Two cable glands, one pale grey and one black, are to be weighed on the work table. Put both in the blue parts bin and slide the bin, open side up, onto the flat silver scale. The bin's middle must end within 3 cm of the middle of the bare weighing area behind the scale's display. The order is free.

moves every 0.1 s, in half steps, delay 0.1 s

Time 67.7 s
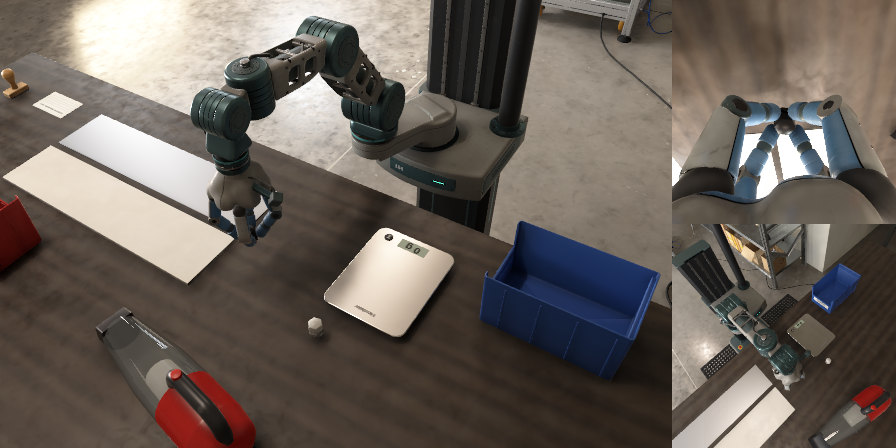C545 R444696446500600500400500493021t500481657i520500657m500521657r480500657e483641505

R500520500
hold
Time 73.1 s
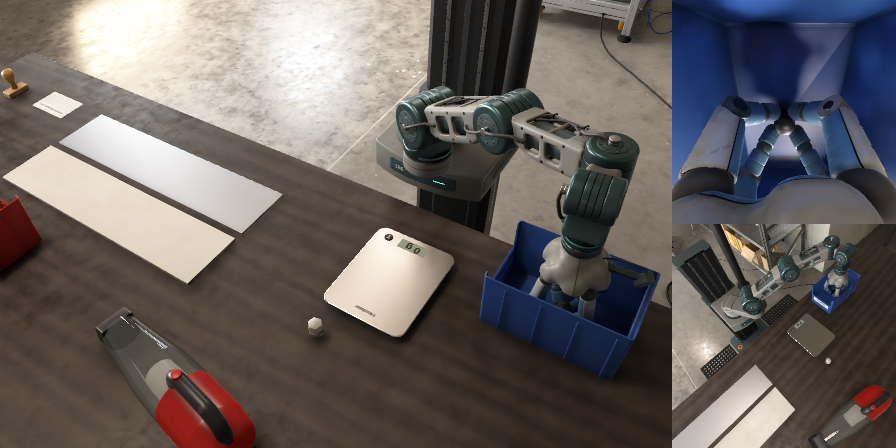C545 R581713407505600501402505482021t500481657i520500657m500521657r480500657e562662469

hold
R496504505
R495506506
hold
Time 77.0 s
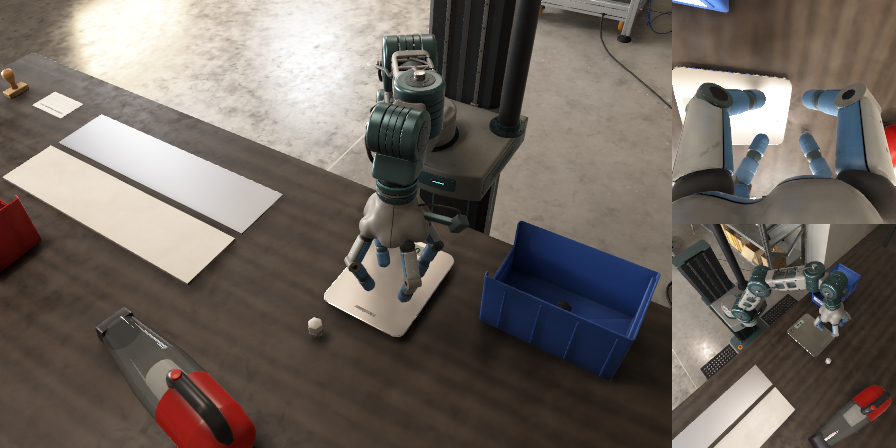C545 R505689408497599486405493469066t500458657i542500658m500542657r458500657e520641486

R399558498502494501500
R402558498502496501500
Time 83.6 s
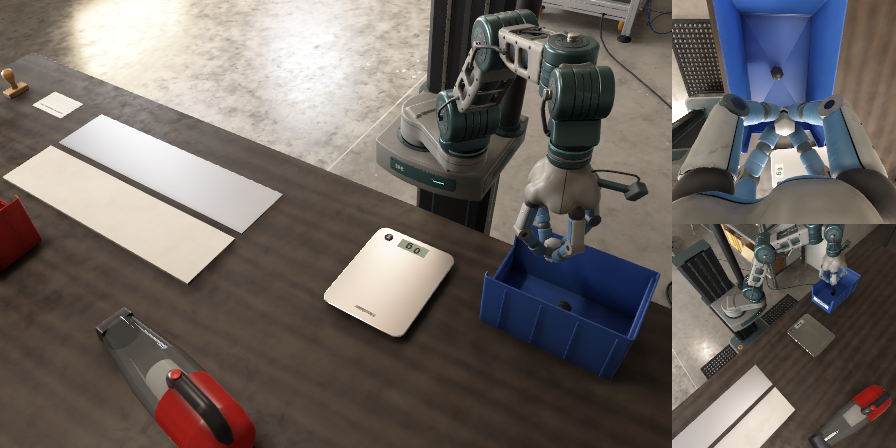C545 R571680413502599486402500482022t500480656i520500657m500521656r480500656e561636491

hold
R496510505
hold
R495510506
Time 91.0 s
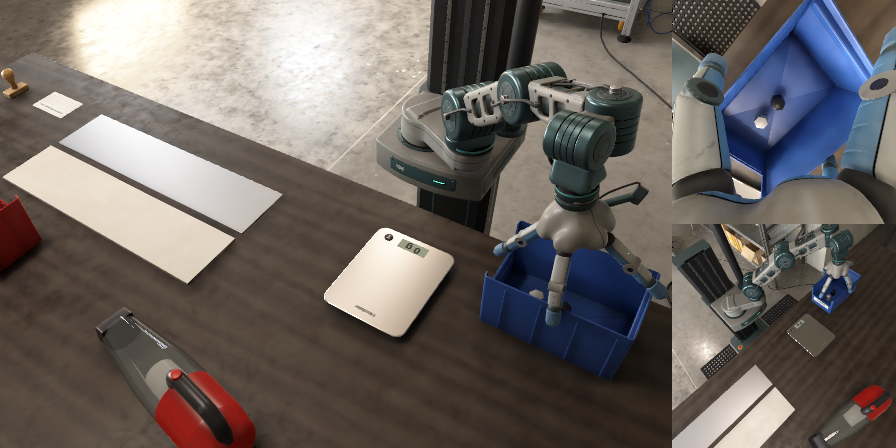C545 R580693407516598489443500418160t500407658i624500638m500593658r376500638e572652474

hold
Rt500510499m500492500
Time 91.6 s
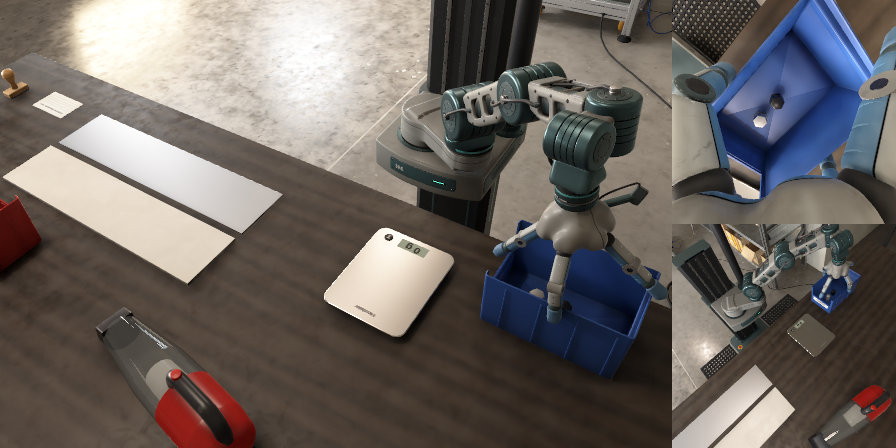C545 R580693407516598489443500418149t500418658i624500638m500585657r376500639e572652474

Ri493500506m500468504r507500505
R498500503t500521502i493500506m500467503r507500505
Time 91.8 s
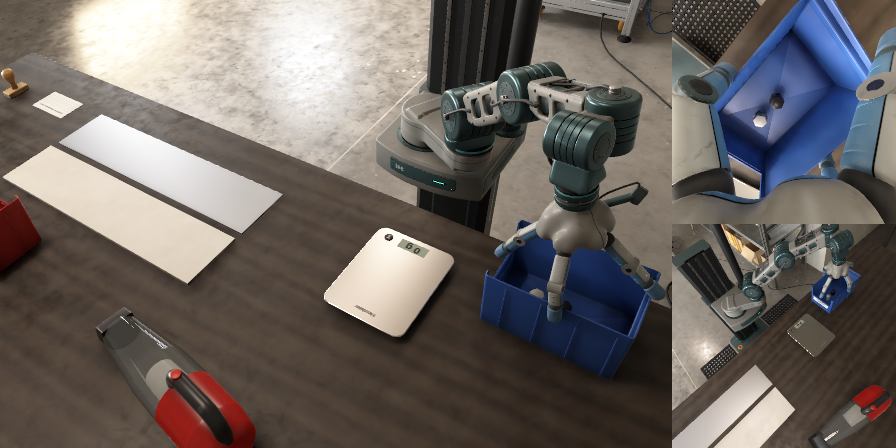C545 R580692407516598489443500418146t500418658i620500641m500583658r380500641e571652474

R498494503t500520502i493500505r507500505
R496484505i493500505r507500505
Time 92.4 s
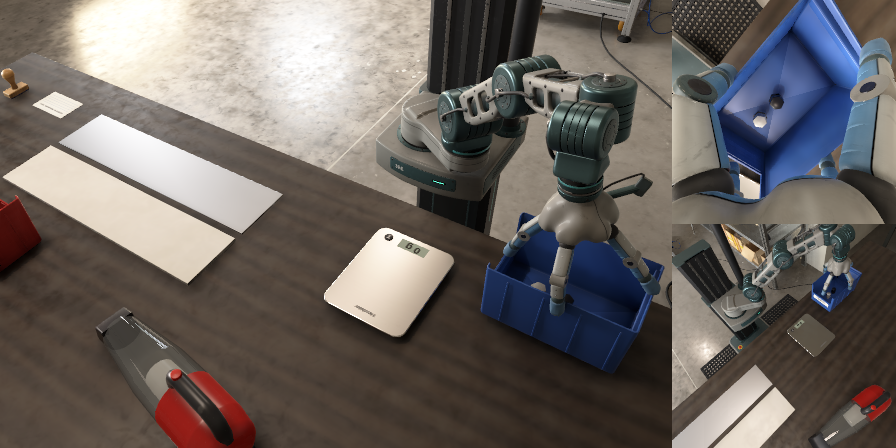C545 R580687407515598490443500418145t500419658i610500650m500583658r392500650e569649476

Ri495500503r506500503
Rr506500503
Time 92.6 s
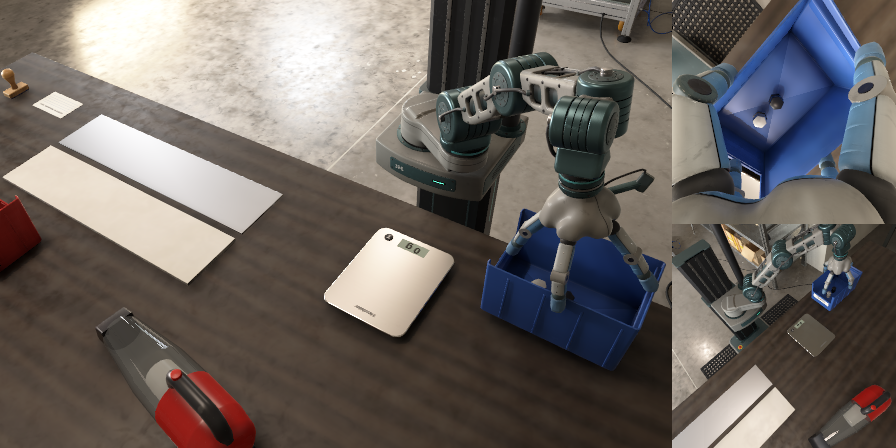C545 R580686407515598490443500418145t500419658i606500652m500583658r397500653e568648476

Ri496500502
hold
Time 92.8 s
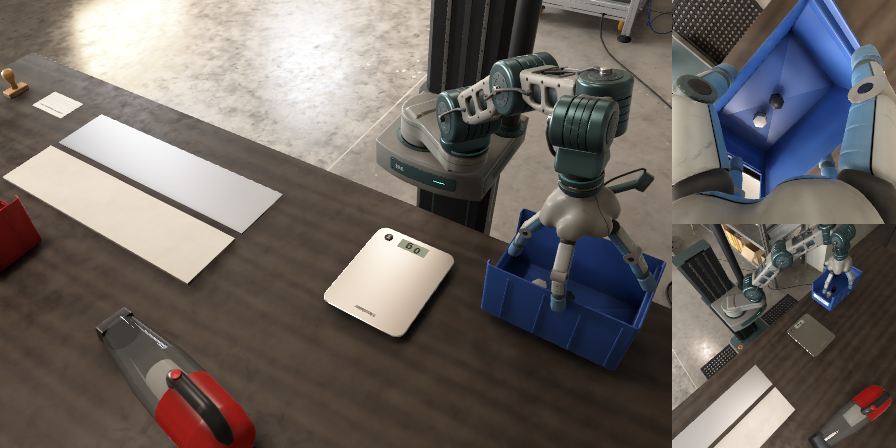C545 R580686407516598490443500418145t500419658i603500654m500583658r400500654e568648476

R492504507
R485504506i498500501
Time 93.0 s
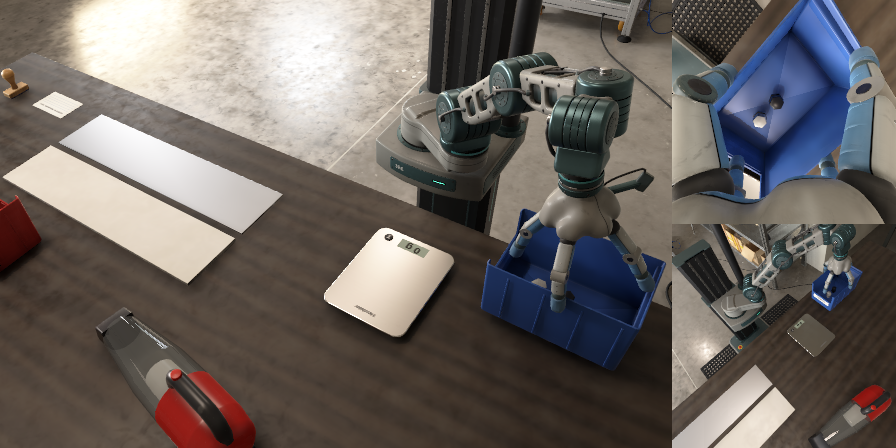C545 R580686407516598489443500418145t500419658i601500655m500583658r402500655e568648476

R468502508
R450502508
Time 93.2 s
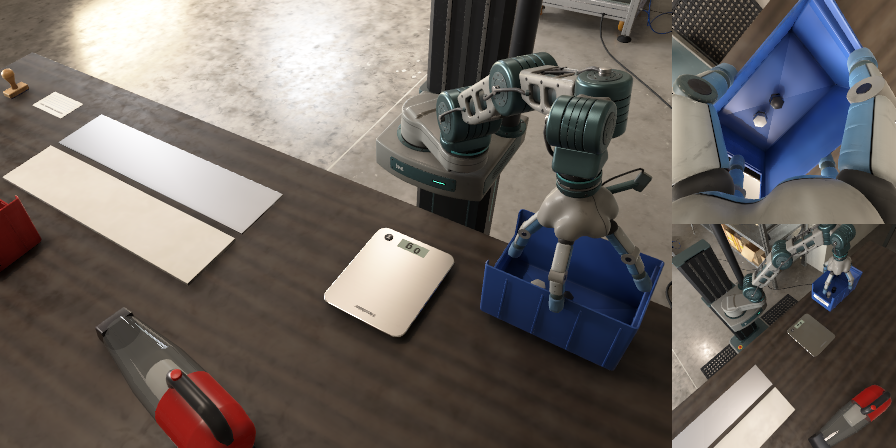C545 R579686407516598489443500418145t500419658i600500655m500583658r402500656e568648476

R431502509
R416504509
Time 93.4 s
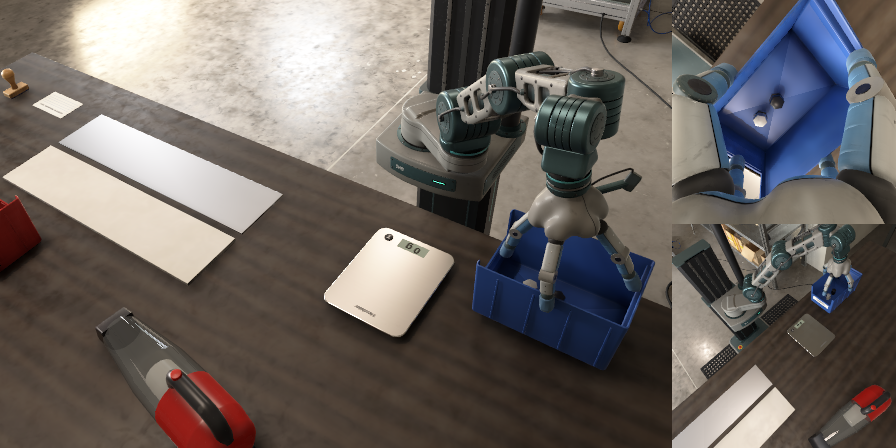C545 R574686407516598489443500418145t500419658i599500655m500583658r402500656e566648476

R406504512
R402504511
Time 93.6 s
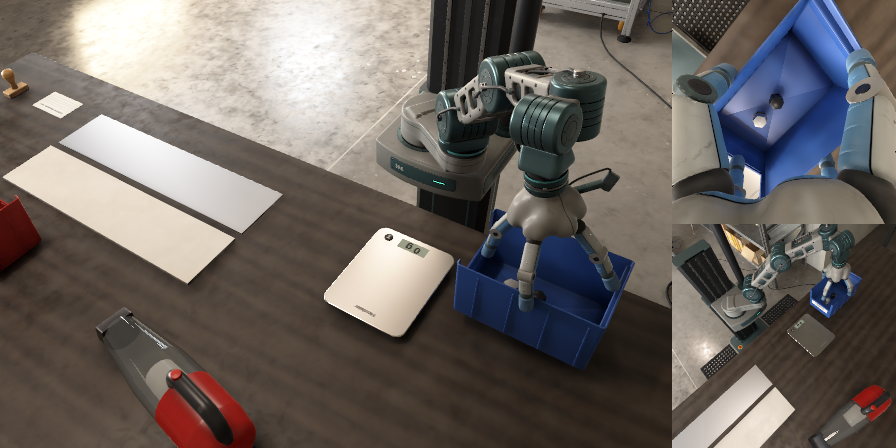C545 R565686408516598489443500418145t500419658i599500655m500583658r402500656e562647476

R401504515
R401504518
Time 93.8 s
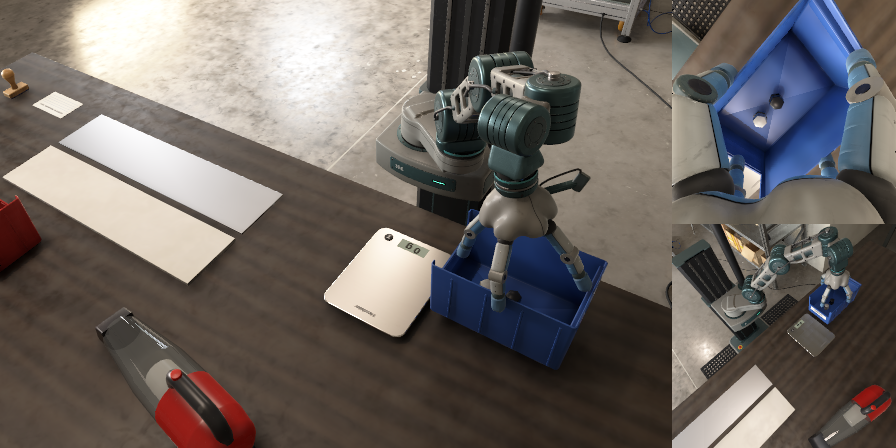C545 R555686408516598489443500418145t500419658i599500656m500583658r402500656e556646476

R403504522
R403504528
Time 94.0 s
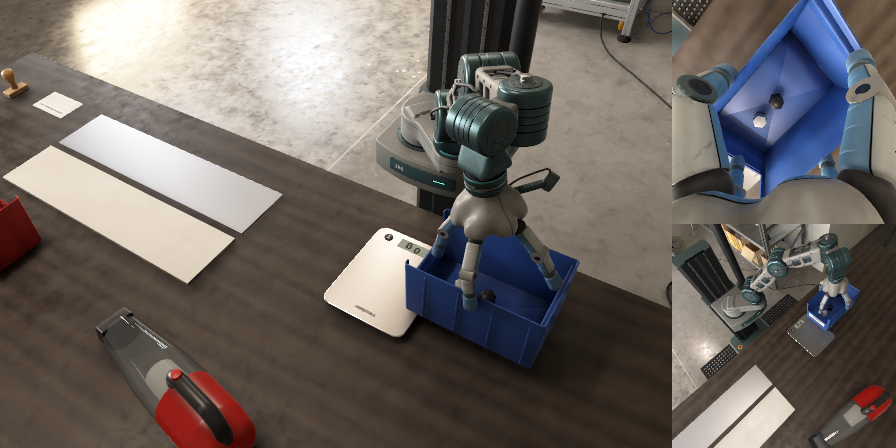C545 R545686409516598489443500418145t500419658i599500656m500583658r402500656e551646476

R406504535
R410502546
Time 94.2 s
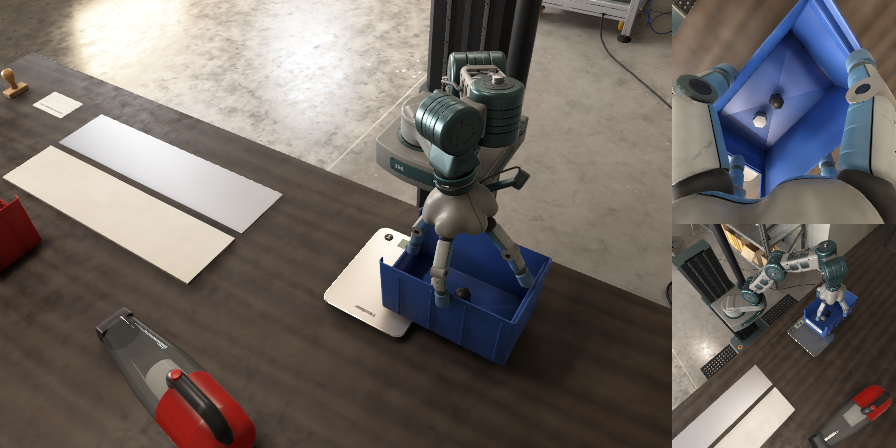C545 R534686412516598489443500418145t500419658i599500656m500583658r402500656e546645477

R414504549
R420508552
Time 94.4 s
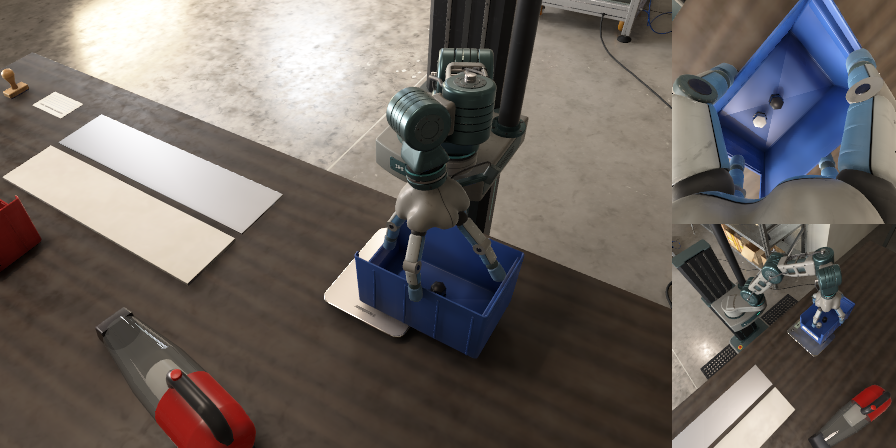C545 R525686416516598489443500418145t500419658i599500656m500583658r402500656e542644478

R430510546
R443510539
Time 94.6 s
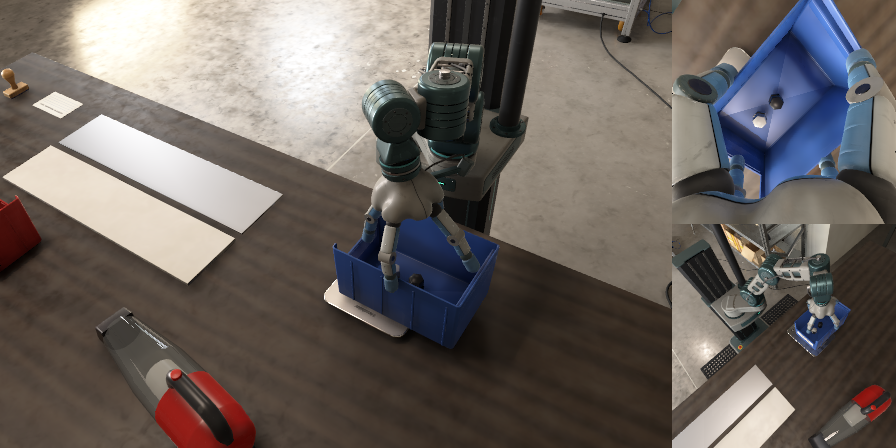C545 R516686421516598489443500418145t500419658i599500656m500583658r402500656e538643480

R459520529
R476526517
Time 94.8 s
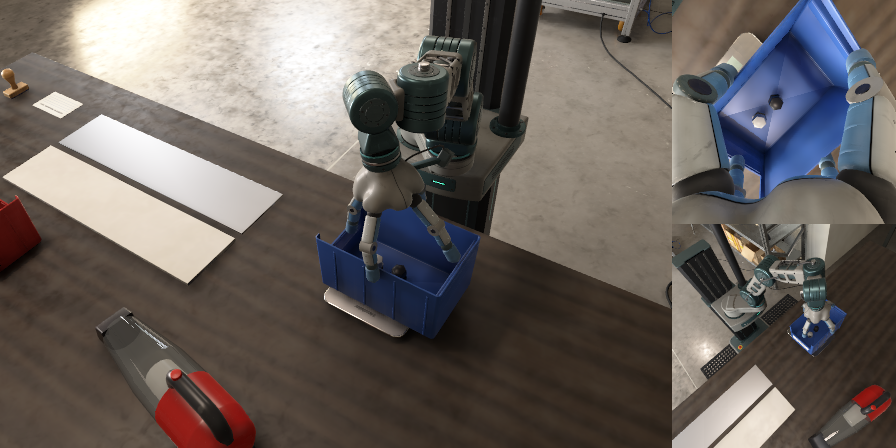C545 R509684425516598489443500418145t500419658i599500656m500583658r402500656e535641483

R491524508
R496520505
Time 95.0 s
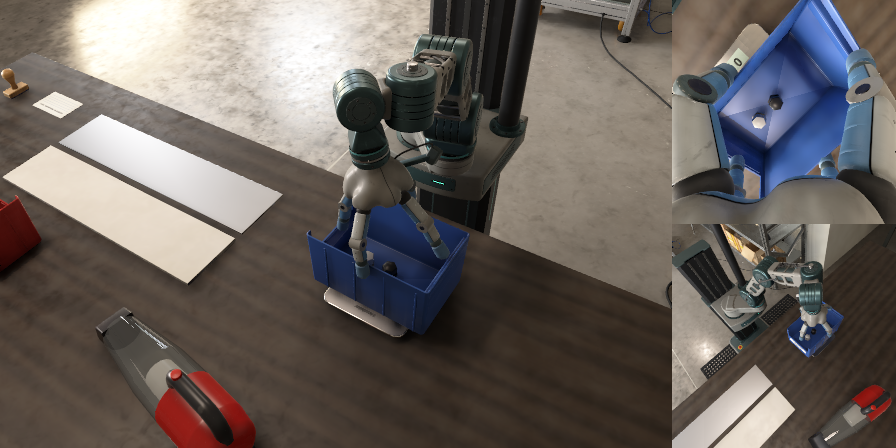C545 R507685427516598489443500418145t500419658i599500656m500583658r402500656e534641483

hold
hold
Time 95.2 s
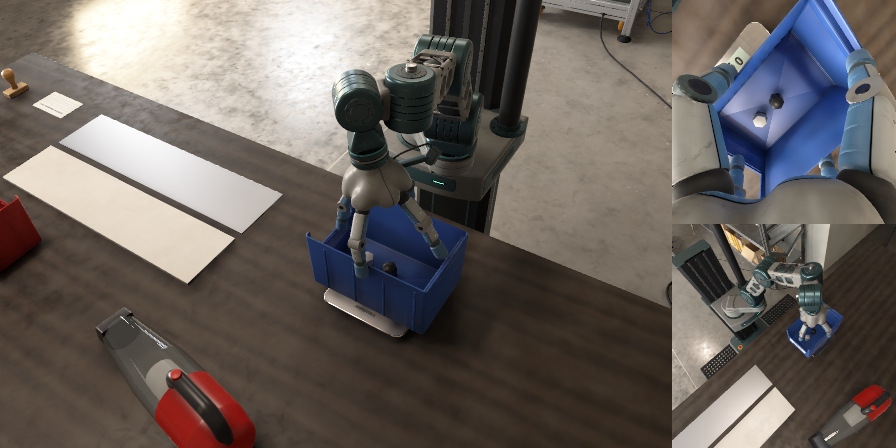C545 R506685427516598489443500418145t500419658i599500656m500583658r402500656e533641483

R499524502
R499530502
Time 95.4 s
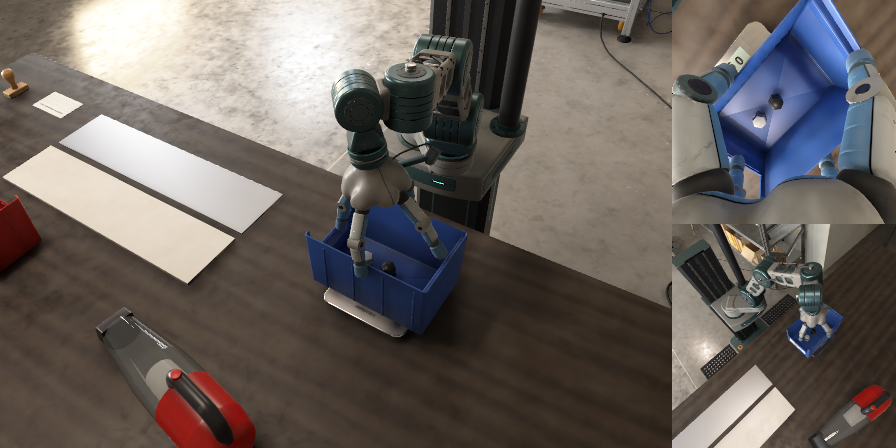C545 R506685427516598489443500418145t500419658i599500656m500583658r402500656e533641483

R500532500
R500534500t500515502i499500500m500476503
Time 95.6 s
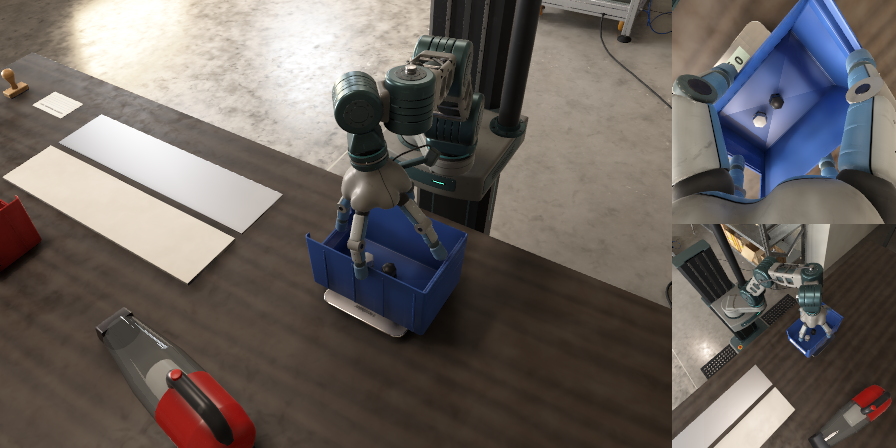C545 R506686427516598489443500418145t500419658i599500656m500583658r402500656e534642483

Rt500505501m500492502
Rt500499500i501500500m500501500
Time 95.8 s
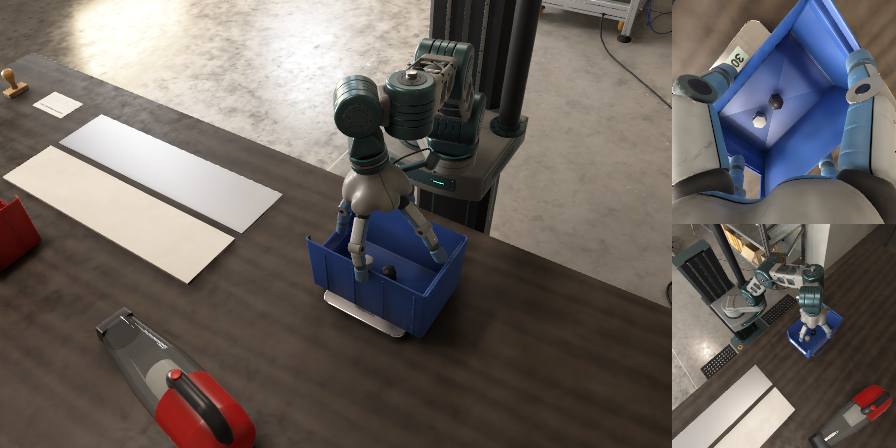C545 R506688427516598489443500418145t500419658i599500656m500583658r402500656e534643482

Rt500497500i501500500m500503500
R499522502t500495500m500504500
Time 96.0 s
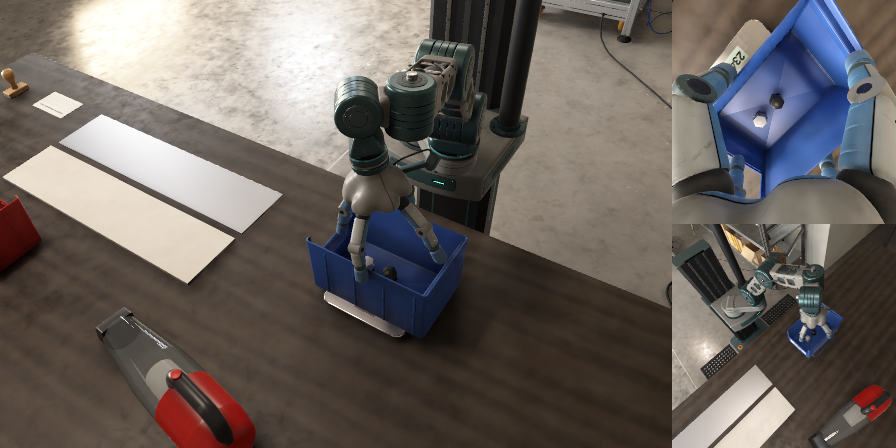C545 R506688427516598489443500418148t500418658i598500656m500585658r402500656e534643482

Rt500490500i512500493m500507500r487500493
Rt500490500i514500491m500507500r485500491
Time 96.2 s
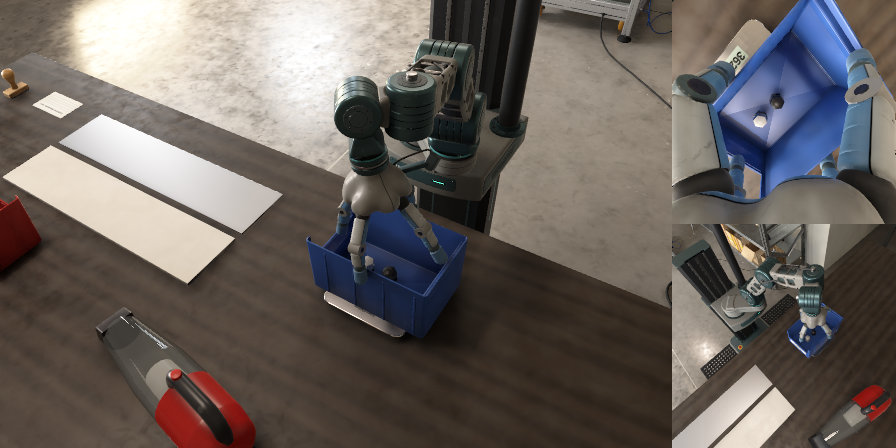C545 R506688427516598489443500418153t500415658i599500656m500587658r402500656e534643482

Rt500494500i515500491m500504500r485500491
Ri513500490r486500490
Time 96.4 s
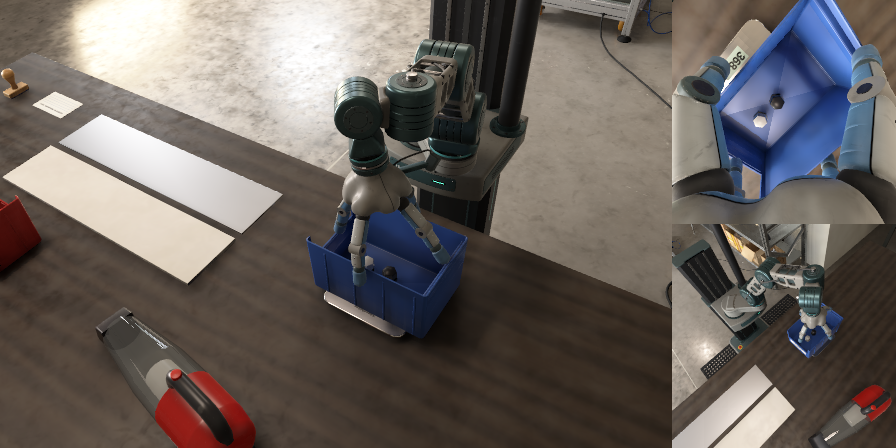C545 R506688427516598489443500418160t500408658i607500651m500592658r394500651e534643482

Ri512500491r489500492
R498520503r490500492
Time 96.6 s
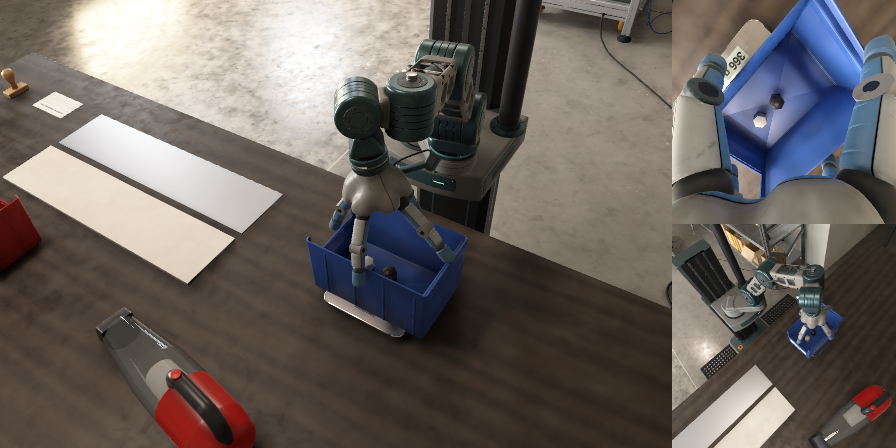C545 R506688427516598489443500418160t500406658i615500646m500594658r386500646e534643482

R498512503i506500495
R496498505
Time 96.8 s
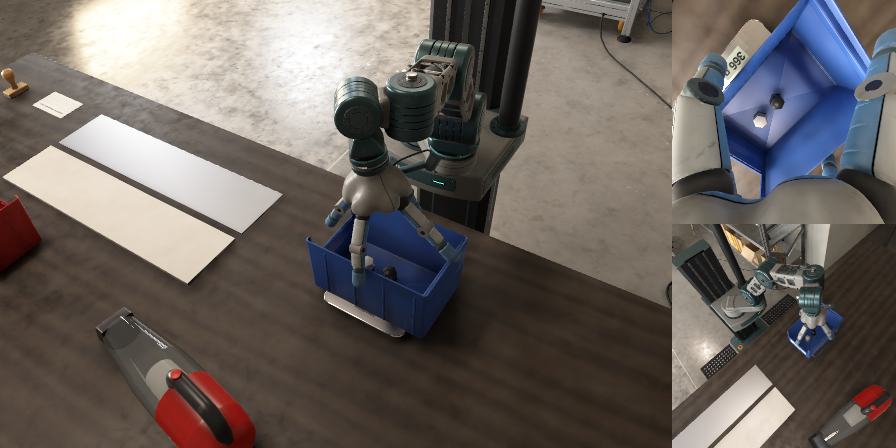C545 R506688427516598489443500418160t500406658i621500641m500593658r380500641e534643482

R493478509
R490462515r499500499
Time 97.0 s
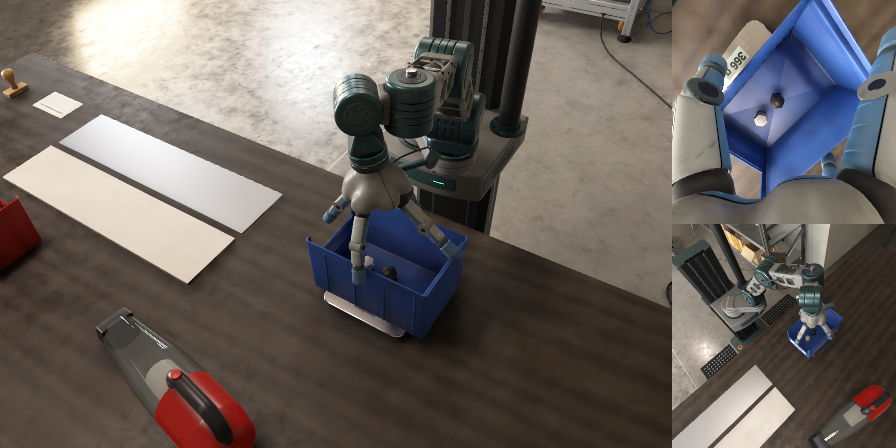C545 R506686427516598490443500418160t500406658i623500639m500593658r377500639e534641483

R494458533502500504500
R500460554504500508500e512464566
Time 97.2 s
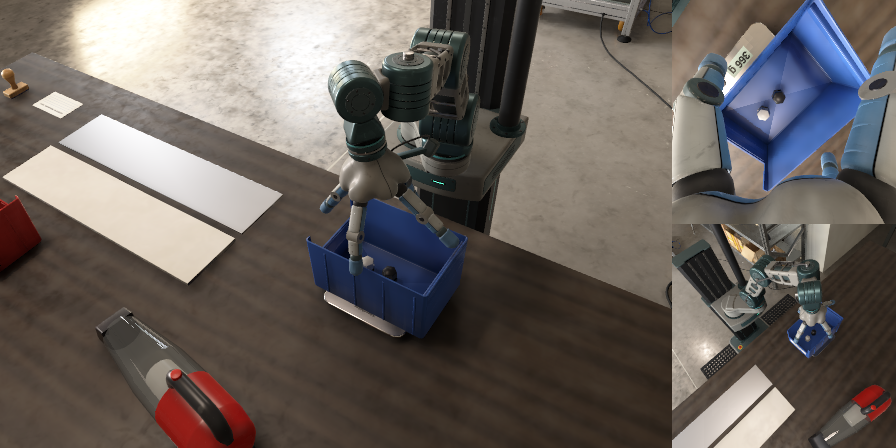C545 R505680428516598490443500418160t500406658i624500638m500593658r376500638e532638487

R507470562504500508500e520470567
R509482559505500507500e521476560
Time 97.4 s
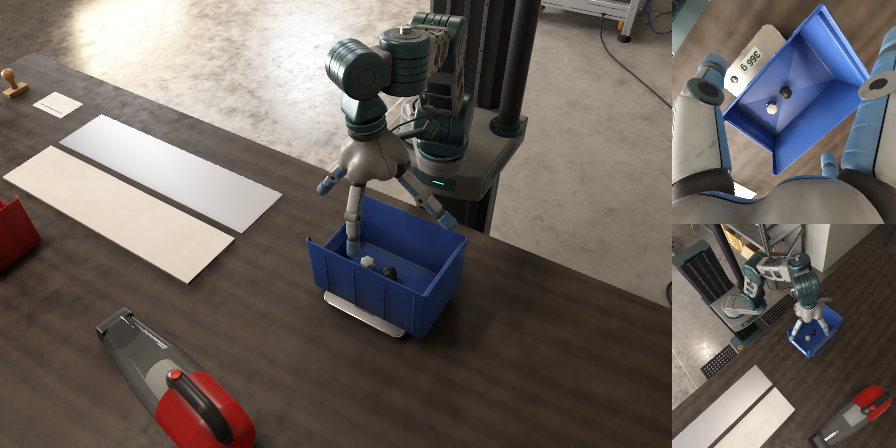C545 R505674434513599491443500418160t500406658i624500638m500593658r376500638e533634494

R505496542505500504500
R502506527503500502500
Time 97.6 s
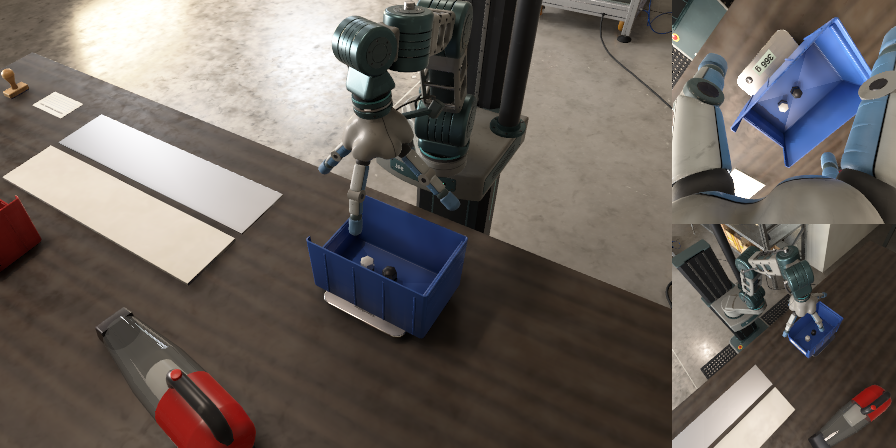C545 R506669440510599493443500418160t500406658i624500638m500593658r376500638e535632500

R502514514
hold
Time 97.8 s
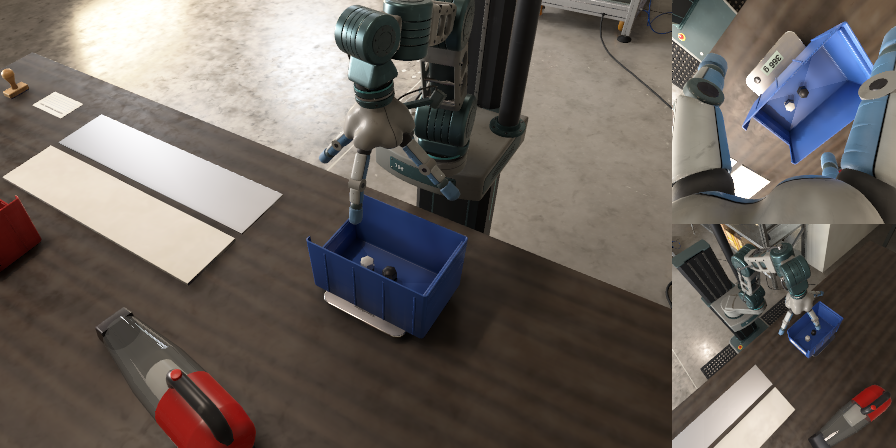C545 R507668443509599494443500418160t500406658i624500638m500593658r376500638e536630503

hold
hold
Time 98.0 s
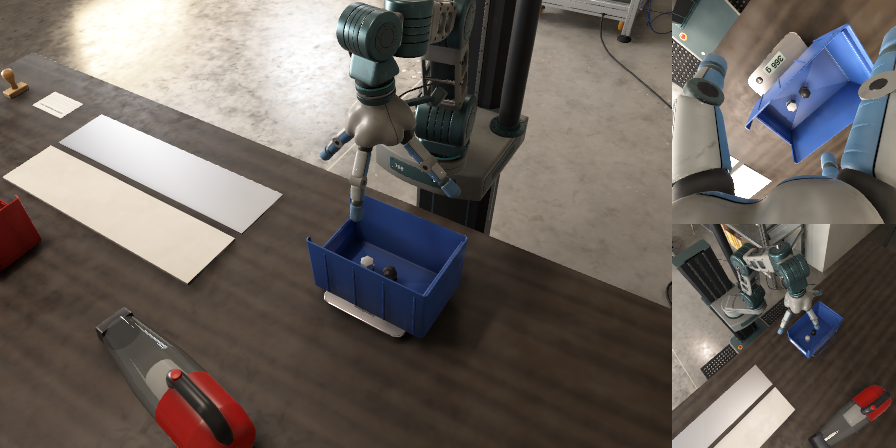C545 R507667444508599494443500418160t500406658i624500638m500593658r376500638e536630504

hold
hold
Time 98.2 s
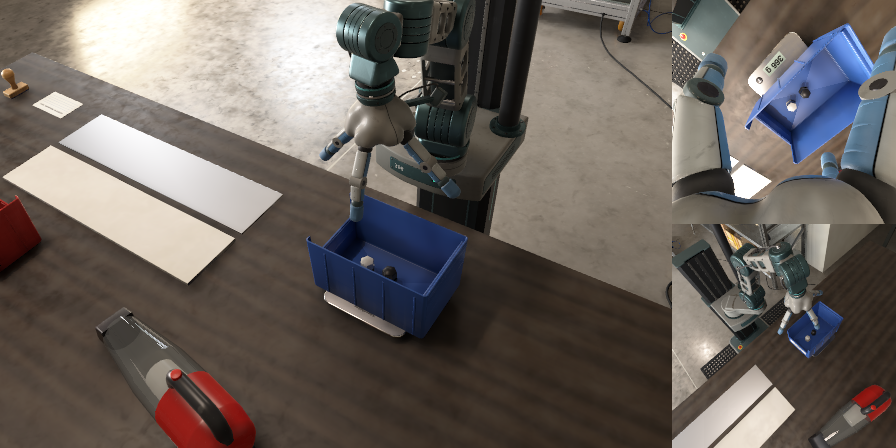C545 R507667444509599494443500418160t500406658i624500638m500593658r376500638e536630504

hold
hold
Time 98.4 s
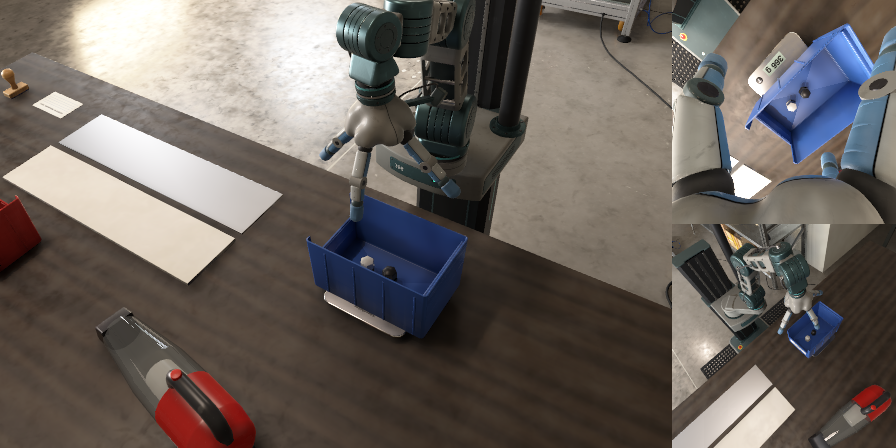C545 R507667444509599494443500418160t500406658i624500638m500593658r376500638e536630504

hold
hold
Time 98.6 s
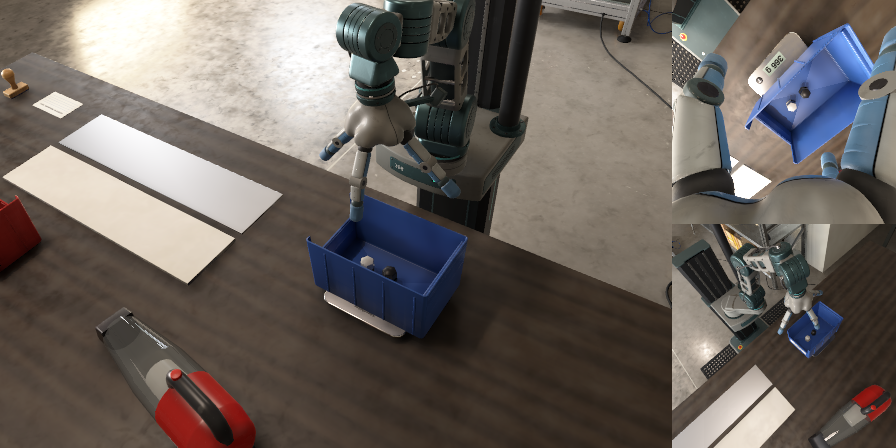C545 R507667444509599494443500418160t500406658i624500638m500593658r376500638e536630504

hold
hold
